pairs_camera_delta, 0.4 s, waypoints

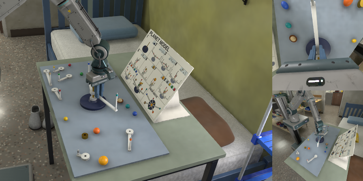R -167 18 1357, -10 83 55, -73 32 -60, 11. Base. Camera 865, 9 -83 -56

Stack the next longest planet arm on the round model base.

position x=-2 y=+21 z=+14 rotation rx=+0.0 ry=+0.1 rz=-0.2 grip=-11 | base forward=+0 left=+0 turn_left=+0.0
